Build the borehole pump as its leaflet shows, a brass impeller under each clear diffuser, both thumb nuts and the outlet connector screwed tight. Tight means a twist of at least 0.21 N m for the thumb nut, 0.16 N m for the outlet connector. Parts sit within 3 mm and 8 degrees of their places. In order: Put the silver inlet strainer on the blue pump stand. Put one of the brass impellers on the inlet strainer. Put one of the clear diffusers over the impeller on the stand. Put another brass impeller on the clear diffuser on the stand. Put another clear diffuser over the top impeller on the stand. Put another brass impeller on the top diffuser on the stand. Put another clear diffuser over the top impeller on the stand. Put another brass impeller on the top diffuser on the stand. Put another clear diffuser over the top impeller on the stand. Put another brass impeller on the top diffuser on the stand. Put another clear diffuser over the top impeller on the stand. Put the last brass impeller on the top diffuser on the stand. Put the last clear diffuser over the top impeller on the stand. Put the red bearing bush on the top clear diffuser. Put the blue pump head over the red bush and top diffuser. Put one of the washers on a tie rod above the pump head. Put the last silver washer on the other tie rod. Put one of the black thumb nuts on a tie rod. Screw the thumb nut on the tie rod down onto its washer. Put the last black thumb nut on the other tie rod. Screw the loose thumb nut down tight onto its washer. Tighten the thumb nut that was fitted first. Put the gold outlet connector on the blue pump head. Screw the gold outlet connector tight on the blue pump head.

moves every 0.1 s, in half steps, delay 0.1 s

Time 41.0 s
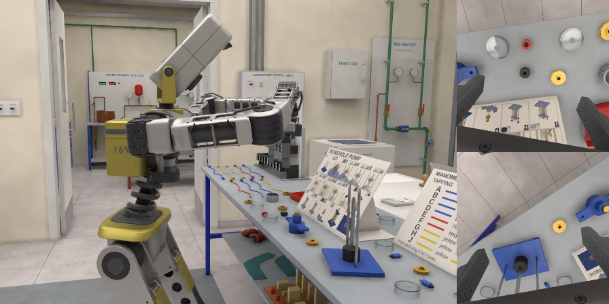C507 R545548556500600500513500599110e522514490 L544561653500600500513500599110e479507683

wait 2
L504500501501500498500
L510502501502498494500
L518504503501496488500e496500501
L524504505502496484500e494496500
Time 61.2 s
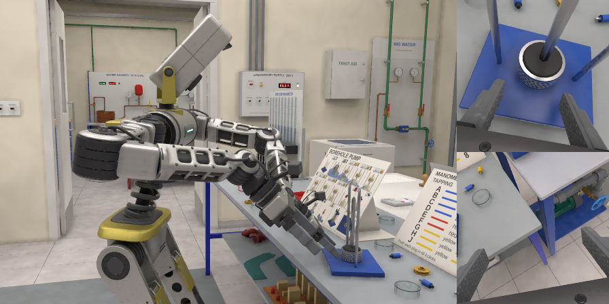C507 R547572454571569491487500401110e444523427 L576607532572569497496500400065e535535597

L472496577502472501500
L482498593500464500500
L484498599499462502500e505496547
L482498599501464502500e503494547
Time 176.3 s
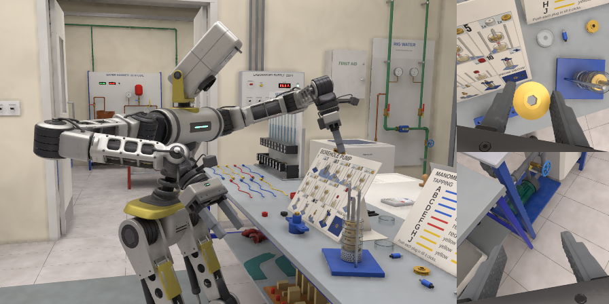C507 R503572467561569462447500415065e398523487 L590542569531595492474500403041e566502642

L471528397496494490500e486498405
L481530396495488485500e478498400
L493530396495484481500
L498532401496482478500
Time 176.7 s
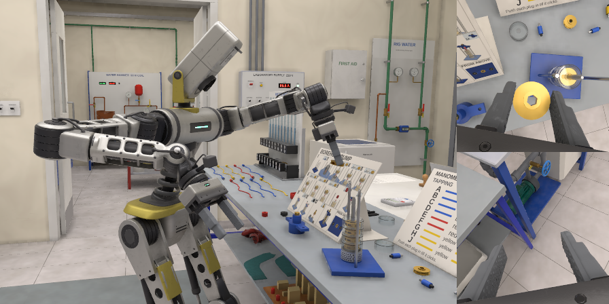C507 R503572467561569462447500415065e398523487 L585548546539592493481500402041e562502619

L501530411496484478500
L501522435497488482500
L502512461498492488500
L503504483
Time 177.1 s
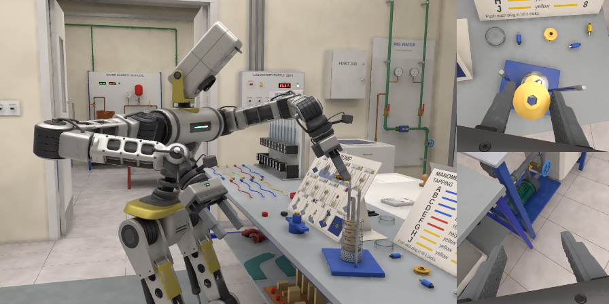C507 R503572467561570462447500415065e398523487 L584554529552586496492501400041e554506603

hold
hold
hold
L512502500
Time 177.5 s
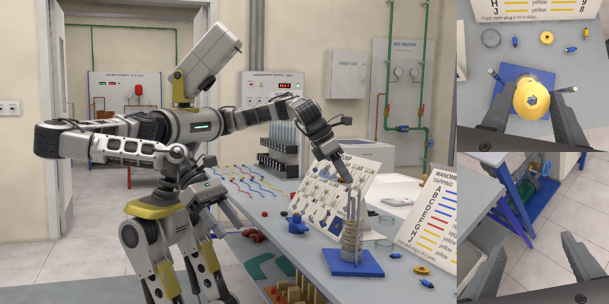C507 R503572467561569462447500415065e398523487 L585555528553585496493500400041e553506602

L524508498
L530522499
L528534497
L518542499
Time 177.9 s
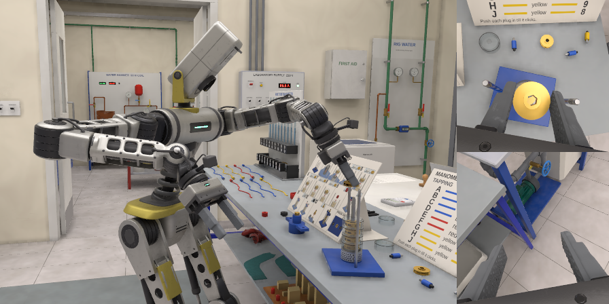C507 R503572467561569462447500415065e398523487 L590559528553585497493500400041e553509601

L506544499
L502536500
L500530500
L498540500
